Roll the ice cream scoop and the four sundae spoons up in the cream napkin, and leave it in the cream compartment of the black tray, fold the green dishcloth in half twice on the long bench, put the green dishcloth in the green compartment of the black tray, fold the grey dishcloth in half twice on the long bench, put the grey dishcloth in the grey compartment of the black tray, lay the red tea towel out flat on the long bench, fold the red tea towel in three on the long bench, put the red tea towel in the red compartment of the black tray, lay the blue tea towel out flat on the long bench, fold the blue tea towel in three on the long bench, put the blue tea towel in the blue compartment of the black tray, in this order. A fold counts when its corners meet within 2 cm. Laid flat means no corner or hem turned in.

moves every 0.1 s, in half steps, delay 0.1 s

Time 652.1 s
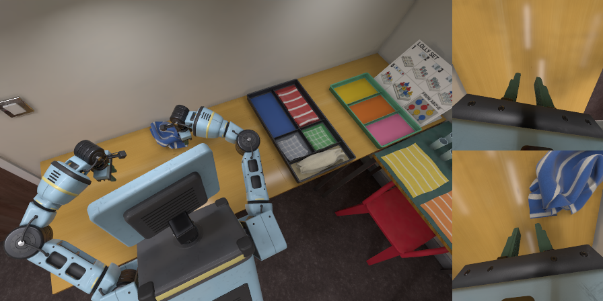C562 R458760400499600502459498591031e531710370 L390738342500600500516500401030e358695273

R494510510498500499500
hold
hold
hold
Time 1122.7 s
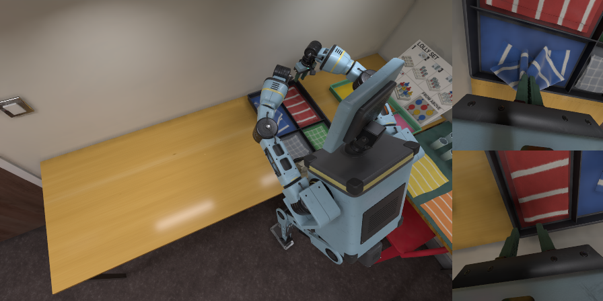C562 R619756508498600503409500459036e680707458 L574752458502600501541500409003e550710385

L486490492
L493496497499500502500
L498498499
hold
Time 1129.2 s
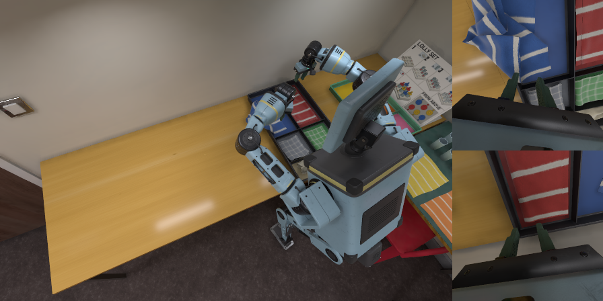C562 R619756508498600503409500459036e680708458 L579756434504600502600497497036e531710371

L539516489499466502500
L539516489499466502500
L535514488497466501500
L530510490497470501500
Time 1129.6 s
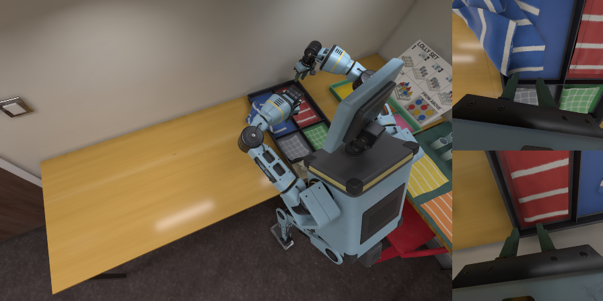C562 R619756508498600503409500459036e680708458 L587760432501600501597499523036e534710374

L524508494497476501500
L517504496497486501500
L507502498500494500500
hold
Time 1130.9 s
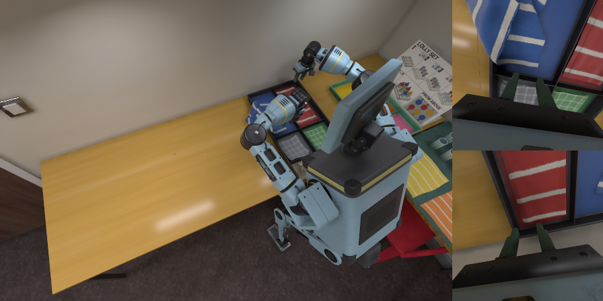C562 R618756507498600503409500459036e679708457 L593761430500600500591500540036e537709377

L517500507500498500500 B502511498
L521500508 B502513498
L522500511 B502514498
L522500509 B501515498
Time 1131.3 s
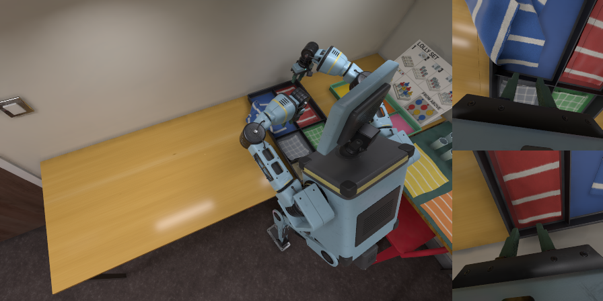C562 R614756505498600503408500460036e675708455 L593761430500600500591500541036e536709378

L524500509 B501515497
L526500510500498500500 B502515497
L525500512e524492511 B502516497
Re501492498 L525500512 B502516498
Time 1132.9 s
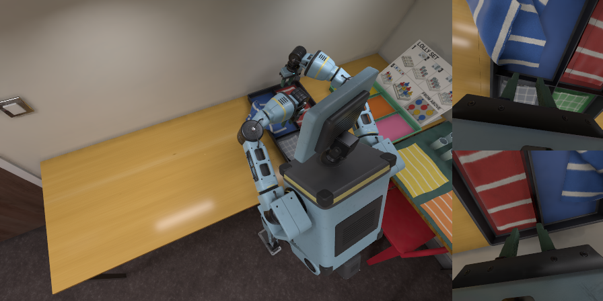C562 R597756497498600503407500462036e657707445 L593761430500600500591500541036e534708380

B500501500
hold
hold
L500500500
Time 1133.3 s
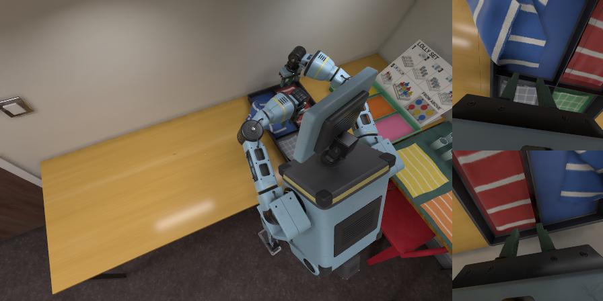C562 R597756497498600503407500462036e656707444 L593761430500600500591500541036e533708380

hold
hold
hold
R488502493500502500500
R472504485498504499500
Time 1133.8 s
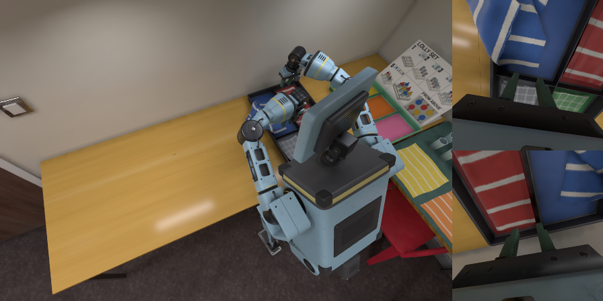C562 R597756496498600503407500463036e656707444 L593761430500600500591500541036e533708380

R454504476496508499500
R443504469496510499500
R440508466498510499500
R442512467498510499500
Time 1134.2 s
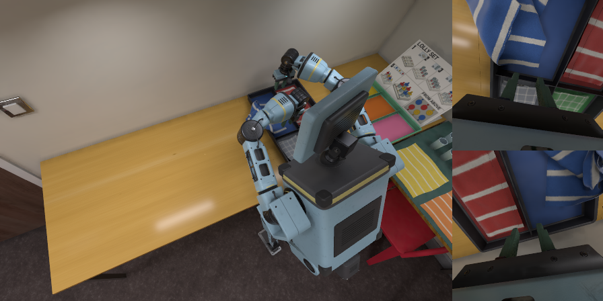C562 R586757491499600501405500468036e649707443 L592761430500600500591500541036e533708380

R445520466498512499500
R449530465498516499500
R454536465500518500500
R457538466500516500500
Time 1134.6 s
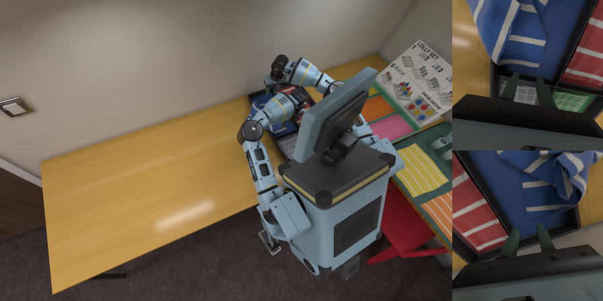C562 R575762483500600500402500479036e640710441 L592761430500600500591500541036e533708380

R468532472500514500500
R478520481500510500500
R489510489
hold
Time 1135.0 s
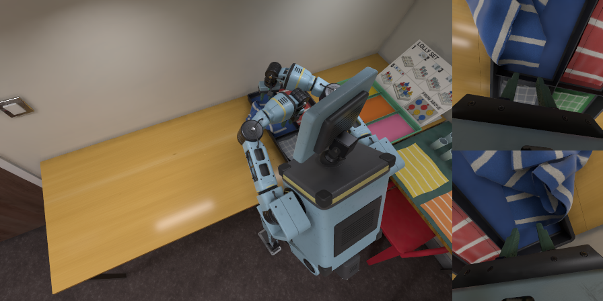C562 R568768478500600500401500487036e635712439 L592761430500600500591500541036e533708380

hold
hold
R500506500
R500514500
R501522498500498500500
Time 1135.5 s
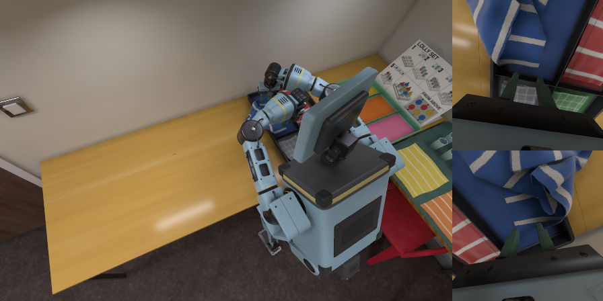C562 R568769478500600500401500487036e635713439 L593761430500600500591500541036e533708380

R501526498
R503530499499498502500
R503532499499498502500
R500526500
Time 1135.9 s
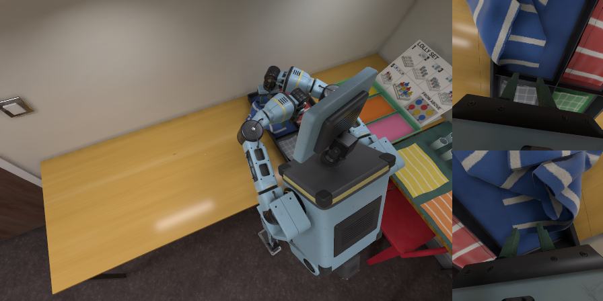C562 R568774477500600500401500486036e636716440 L592761430500600500591500541036e533708380

R499518502
hold
hold
R500500500
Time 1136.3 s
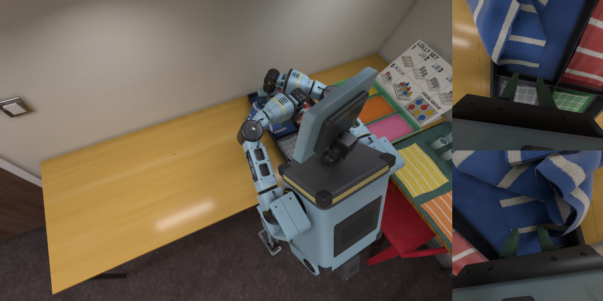C562 R569779477499600500401499485036e636718440 L592761430500600500591500541036e533708380

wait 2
R500502500
R500504500
R500506500
R500508500
R500510500500500500494
hold
R500508500
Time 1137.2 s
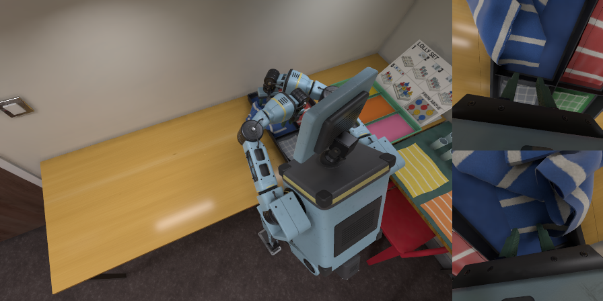C562 R569779477499600500401499486033e636718440 L593761430500600500591500541036e533708380

hold
R500508500500500500494
hold
R500508500500500500497
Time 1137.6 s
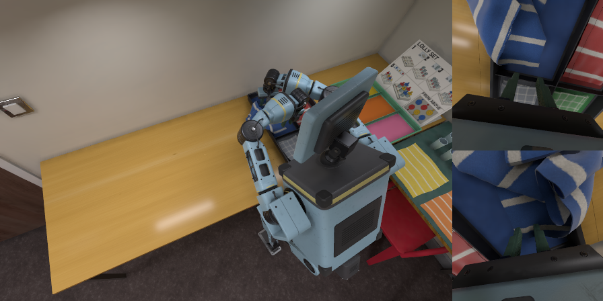C562 R569779477500600500401500485024e636718440 L593761430500600500591500541036e533708380

hold
R500510500498500499496
hold
R500508500500500500494
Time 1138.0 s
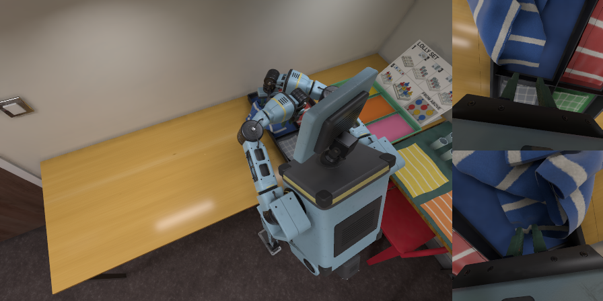C562 R569779477500600500401500485018e636718440 L593761430500600500591500541036e533708380

hold
R500508500500500500497
R500510500
R500510500498500499497
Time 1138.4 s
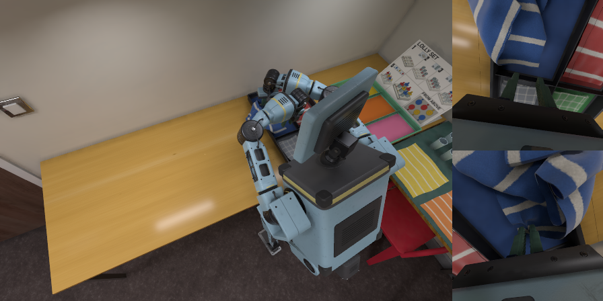C562 R569779477500600500401500485010e636718440 L593761430500600500591500541036e533708380

R500508500
R500508500500500500497
hold
hold
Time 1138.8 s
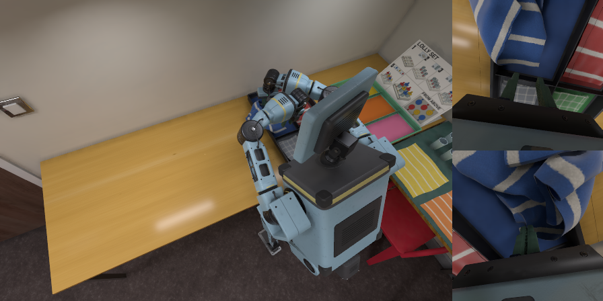C562 R568779477500600500401500485002e636718440 L593761430500600500591500541036e533708380

R500510500
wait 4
R502504501498498499500 L499506504
R503500503498494499500 L500512506
R503490510498490499500 L499518508
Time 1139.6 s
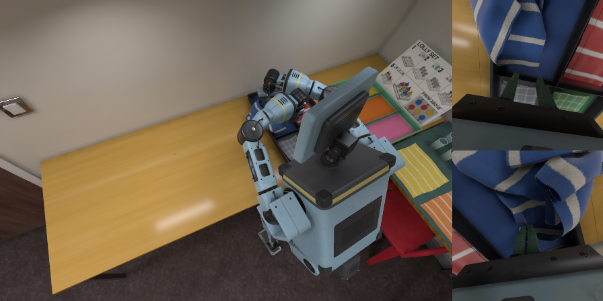C562 R569779478500600500401500484002e636718440 L592762430500600500591500541036e533708380

R501482513498486499500 L498520510
R498480516500484500500 L497524514
R498486516500480500500 L499526514
R498490521500478500500 L499526514
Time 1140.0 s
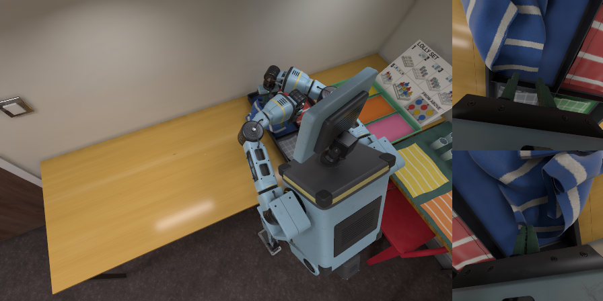C562 R569775480500600499404500474002e634717439 L592767433500600500591500541036e534711381

R498492523500480500500 L497524514
R497494518500484500500 L496518511
R497496514502488501500 L497514507
R499498508
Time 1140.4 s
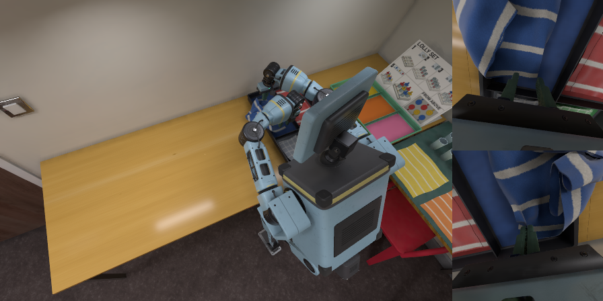C562 R568774485500600499408499461002e628718436 L591771436500600500591500541036e536714382

hold
hold
hold
L497504501500498500500
L497508501500494500500
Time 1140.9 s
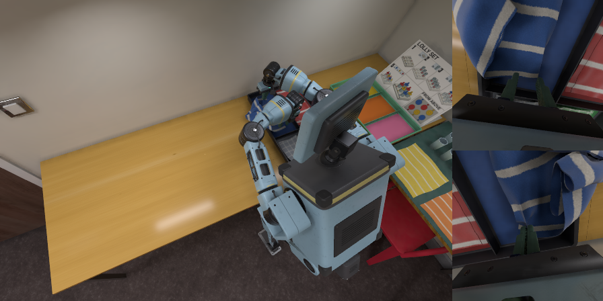C562 R568774485500600499409499459002e628719436 L591772436500600500591500541036e536714382

L497514503500492500500
L497516503500490500500
L499518502
L500520500
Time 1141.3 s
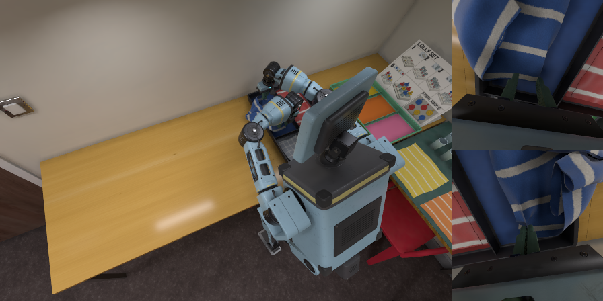C562 R568774485500600499409499459002e628719436 L591775436500600500589500546036e536716382

L500518500
L500512500
hold
hold
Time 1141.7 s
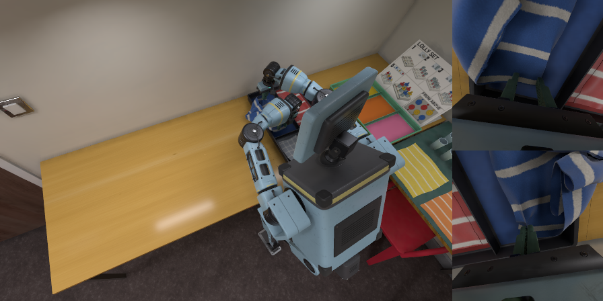C562 R568774485500600499409499459002e628719436 L591778436500600500589500547036e536717383

hold
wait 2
L500504500
L500506500
L500508500
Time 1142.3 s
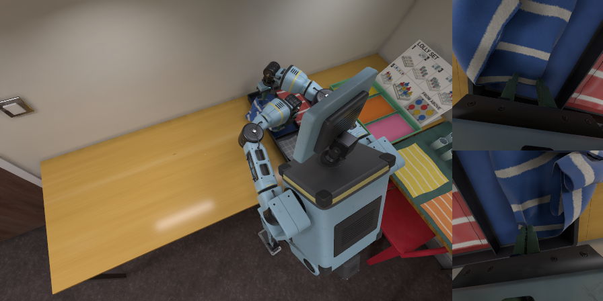C562 R568774485500600499409499459002e628719436 L591779436500600500589500546036e536718383

L500508500500498500494
hold
hold
L498508499
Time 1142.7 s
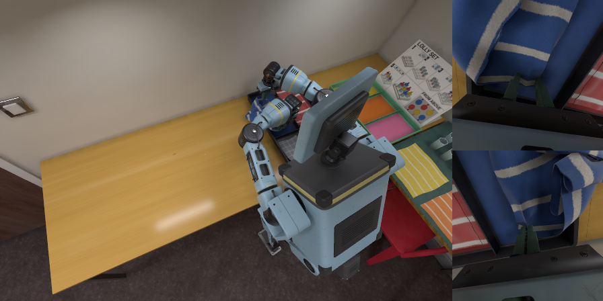C562 R568773485500600499409499459002e628719436 L591779436500600500588500547030e536718383

L498508499500500500494
hold
hold
hold
L498508499499502502494
